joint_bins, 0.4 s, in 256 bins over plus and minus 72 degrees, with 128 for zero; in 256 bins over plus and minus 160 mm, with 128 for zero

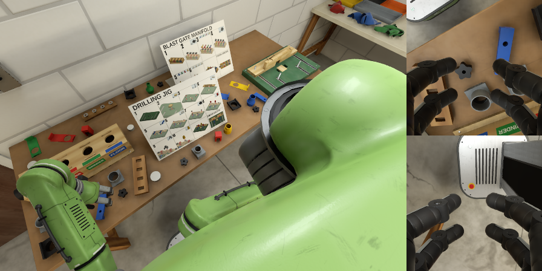R joints -76 -55 39 128 122 145 18, 117 -55 130, 0 0 -100, -100 0 0, 25, tips 19 -20 147, 18 20 147, -18 20 147, -18 -20 147. L joints -4 -32 64 84 112 157 -4, 402 176 155, 0 0 -100, 50 87 0, 36, tips 18 26 146, 18 -26 146, -18 -26 147, -18 26 146. Torso joints 845. Base. Camera 84 -39 815, 40 -31 -86, -61 -79 0

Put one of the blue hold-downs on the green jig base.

128 128 128 128 128 128 128 50 128 128 128 128 128 128 128 128 128 128 128 128 128 128 128 128 128 128 128 72 128 128 128 128 128 128 128 128 128 128 128 128 128 127 142 128
